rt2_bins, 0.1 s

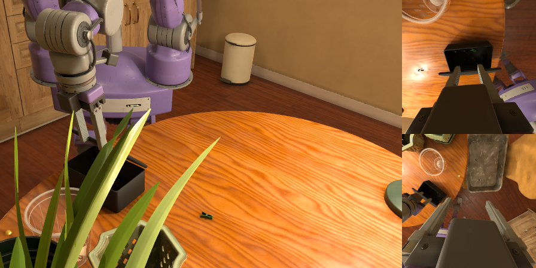R 529 -236 359, 0 0 -100, 0 -100 0, 80. L 444 -10 148, -15 11 -98, -63 -78 0, 40. Camera 1129 85 600, -83 15 -53, 13 99 9

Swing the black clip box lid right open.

0 128 128 128 128 128 128 0 123 132 133 120 117 128 131
